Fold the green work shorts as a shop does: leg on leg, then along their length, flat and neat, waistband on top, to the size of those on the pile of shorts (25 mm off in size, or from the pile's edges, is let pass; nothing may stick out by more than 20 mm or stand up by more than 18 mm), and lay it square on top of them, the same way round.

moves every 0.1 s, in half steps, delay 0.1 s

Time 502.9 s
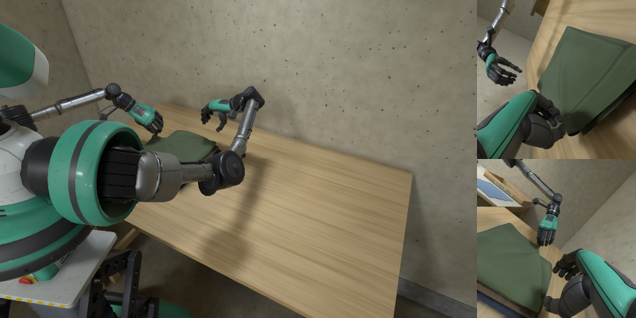C539 R475652489469593518418464545044t515517624i521577626m504577625r488577622l472579609e488628394 L410668505519591536412500548006t515464624i521443625m504442625r488442622l472440609e332616438

L494460490
L496476492
hold
hold
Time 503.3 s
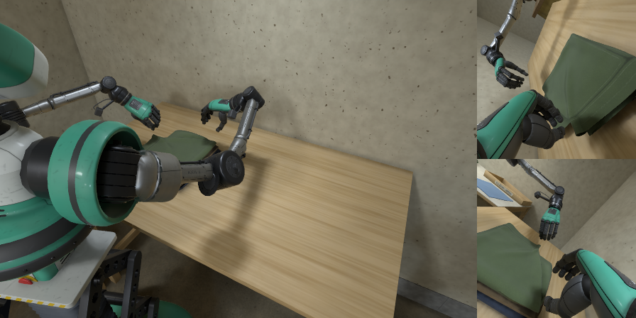C539 R475652489469593518418464545044t515517624i521577626m504577625r488577622l472579609e488628394 L409661503519591536412500548006t515464624i521443625m504442625r488442622l472440609e327613439

hold
L502508504500498492500
L502518506501494484500
L502528510501492480500
L504534510501492478500
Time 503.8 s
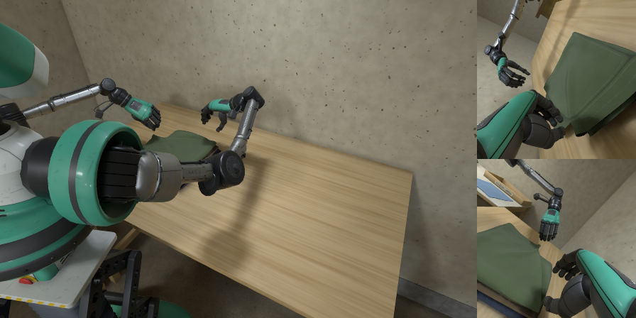C539 R475652489469593518418464545044t515517624i521577626m504577625r488577622l472579609e488628394 L410663504524590536412505546006t515464624i521443625m504442625r488442622l472440609e326615438

L506536510503492480500
L506536510505494484500
L504532508502496490500
L504528504
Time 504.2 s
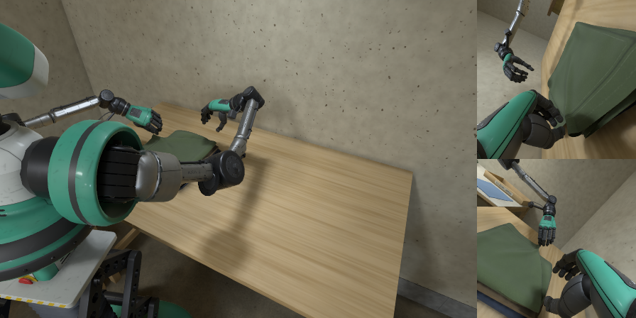C539 R475652489469593518418464545044t515517624i521577626m504577625r488577622l472579609e488628394 L411670507534586539411516542006t515464624i521443625m504442625r488442622l472440609e326622435

L502524504
L502522504
L502518502
L502514502
